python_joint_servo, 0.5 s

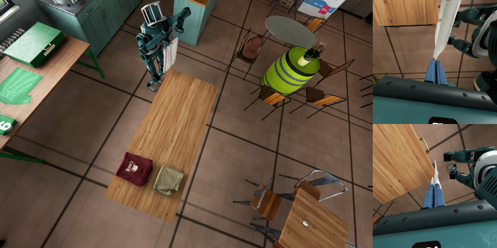R joints 126 39 -83 111 -52 106 -12, 324 -133 1266, 0 0 -100, -100 -1 0, 2. L joints 130 40 -89 111 129 -102 -14, 324 133 1264, 0 -1 -100, -100 0 0, 2. Torso joints 456. Base. Camera 1227 -1349 2724, -9 36 -93, 81 57 15
right.servo_j([2.199, 0.686, -1.456, 1.938, -0.913, 1.842, -0.204])
right.gripper.move(0.002)
left.servo_j([2.273, 0.697, -1.548, 1.946, 2.258, -1.786, -0.236])
left.gripper.move(0.002)
torso.move(0.456)
base.move(0.000, 0.000, 0.000)

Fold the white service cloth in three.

right.servo_j([2.198, 0.685, -1.456, 1.936, -0.915, 1.842, -0.206])
right.gripper.move(0.001)
left.servo_j([2.272, 0.697, -1.549, 1.944, 2.257, -1.787, -0.238])
left.gripper.move(0.001)
base.move(0.004, -0.053, 0.161)
